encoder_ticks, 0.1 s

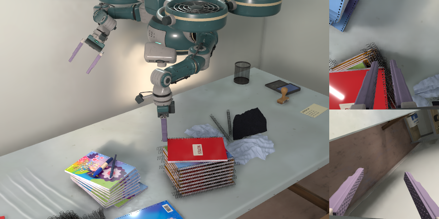R joints 80 60 -80 133 -136 80 16, 413 -190 224, 71 1 -70, 61 -52 60, 80. L joints 83 46 -81 41 -98 91 -44, 410 411 139, -4 3 -100, -62 -78 0, 23. Torso joints 521. Camera 1318 1549 1006, -55 -69 -46, -78 62 0
2954,2735,1138,3565,499,2958,2225,80,2997,2575,1121,2510,933,3086,1544,23,521

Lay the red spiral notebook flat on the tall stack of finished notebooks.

2954,2735,1138,3565,499,2958,2225,80,2997,2575,1121,2510,933,3086,1543,28,521
